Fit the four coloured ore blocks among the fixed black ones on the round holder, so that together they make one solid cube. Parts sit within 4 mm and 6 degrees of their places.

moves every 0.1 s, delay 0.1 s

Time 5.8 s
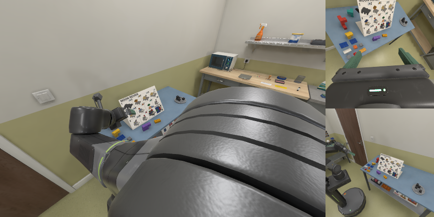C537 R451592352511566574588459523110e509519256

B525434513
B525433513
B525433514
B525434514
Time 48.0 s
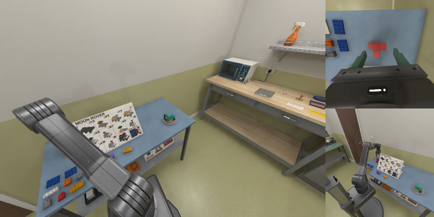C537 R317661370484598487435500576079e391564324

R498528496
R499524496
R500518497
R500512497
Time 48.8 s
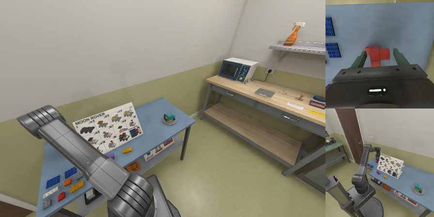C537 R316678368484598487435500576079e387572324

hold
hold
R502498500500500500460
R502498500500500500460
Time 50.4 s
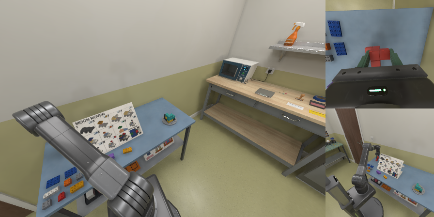C537 R316667367484598487435500576054e390566323

hold
hold
hold
R504488496
R508477492500499500500
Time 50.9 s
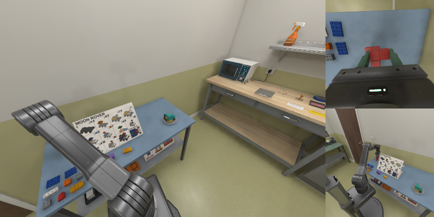C537 R316665367484598487435500576054e390565323

R514466485500497500500
R521462478500493500500
R527460472500487500500
R532462470500482500500
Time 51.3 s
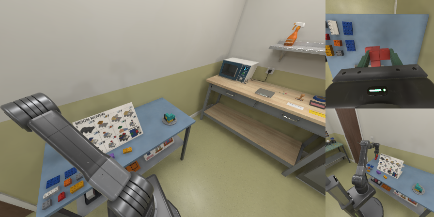C537 R321652361485598486431500573054e397553318

R540467474500479500500
R547474480499477499500
R551482486499475499500
R552488489500474499500
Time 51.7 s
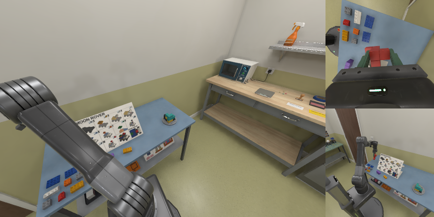C537 R338638350489598482413499549054e409537311

R553491491500473499500
R553493494500472499500
R553496496500472500500
R552498496500472499500
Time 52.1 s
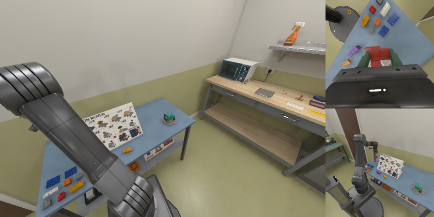C537 R360634347497598480401499510054e422527307

R552499497500472499500
R551499499500471499500
R550499502499471499500
R550498504500471499500
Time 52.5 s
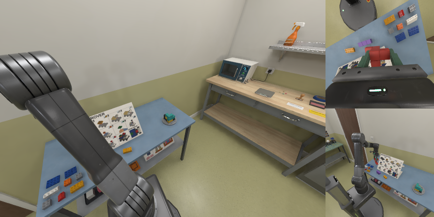C537 R382634345506598481405499468054e432521304

R549498506500472500500
R549499506500472500500
R549500508500471499500
R549500510501471499500
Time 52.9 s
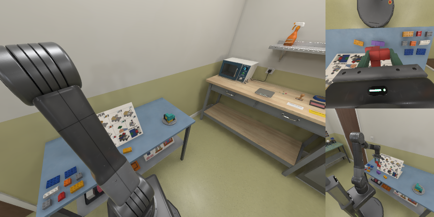C537 R403634348513598484427499431054e442517302

R549500513501472500500
R549500515500473499500
R549501518500473499500
R548503520501473500500
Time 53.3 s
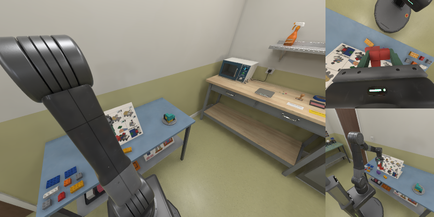C537 R424634353519598491462499407054e450515300

R549503520501474500500
R549503520501476499500
R548503521501478499500
R546503523500479499500
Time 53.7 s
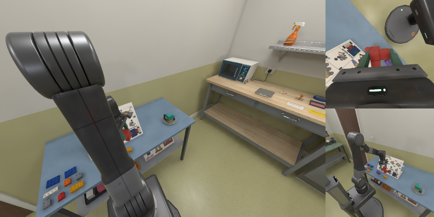C537 R445635361520598500501500400054e457513300

R542502522500482499500
R536502520501486499500
R528502515501490500500
R519502511501494500500
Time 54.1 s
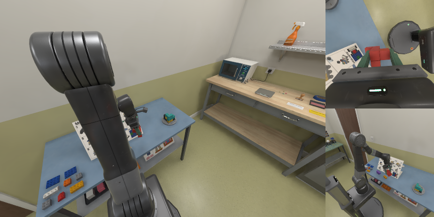C537 R463637370520598505527499404054e462514304

R510500506
hold
hold
hold
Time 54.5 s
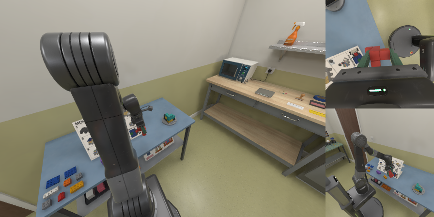C537 R468637373520598507532500405054e463514306

R500500500
hold
B500495502
B500487505
B500477509
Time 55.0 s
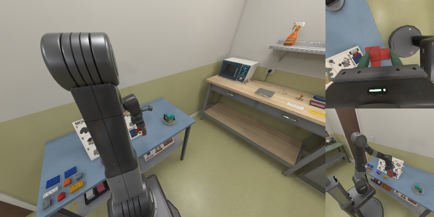C537 R469637374520598507532500405054e464514306

B500468512
B500460515
B500453518
B501447521
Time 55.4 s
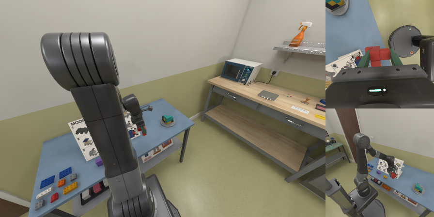C537 R469637374520598507532500405054e463514306

B501441523
B501436525
B501433526
B501432527
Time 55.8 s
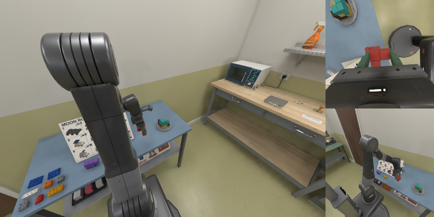C537 R469637374520598507532500405054e463514306

B501432527
B502433527
B502435526
B501438524
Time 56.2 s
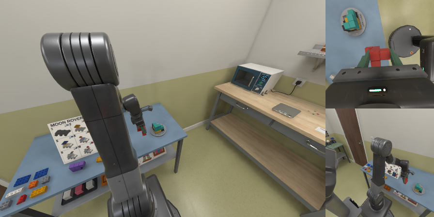C537 R468637374520598507532500405054e463514306

B500442522
B500448520
B500455517
B501463514
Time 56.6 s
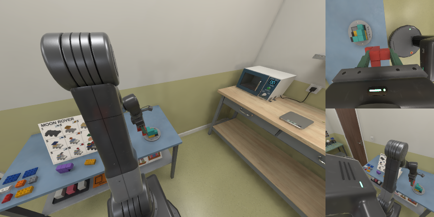C537 R468637374519598507532500405054e462514306

B501472511
B500481508
B499490505
hold
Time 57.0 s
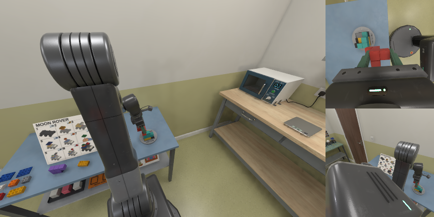C537 R468637373519598507532500405054e462514305

hold
hold
hold
R502496505
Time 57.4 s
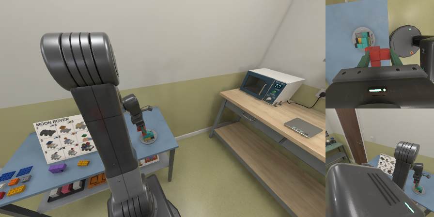C537 R468637374520598507532500405054e463514306

R503495512
R505505521
R507517526500499500500
R507523526
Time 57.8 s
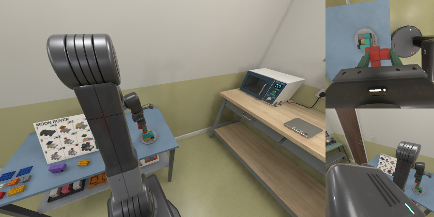C537 R470637379519598507532500405054e463515310

R506522523
R504517516
R503512510
R502507505
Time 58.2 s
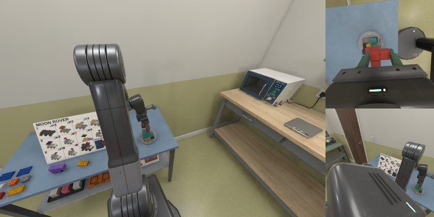C537 R472647389519598506533500406054e461521324

R501505502
hold
R501500499
hold
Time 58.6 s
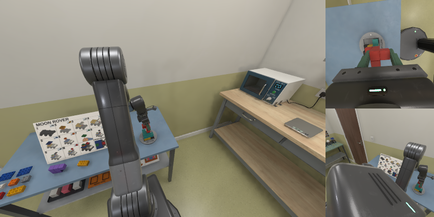C537 R473650391519598507533500406054e460522327

hold
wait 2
R499500498
hold
hold
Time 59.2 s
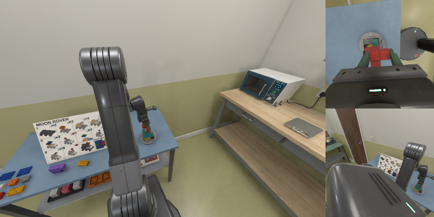C537 R473650391519598507533500406054e460522327

R499499499
hold
hold
R503500509
R507500519500499500500
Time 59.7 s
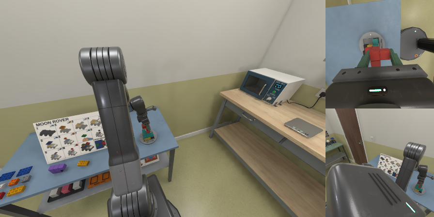C537 R473650391519598507533500406054e460522327

R509502523
R508505521
R505512514501500500500
R501519506
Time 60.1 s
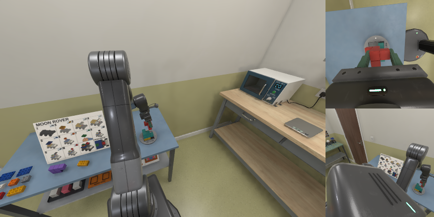C537 R476651400519598507534500406054e461526334

R499521502
R500519501
R500519500
R500520499
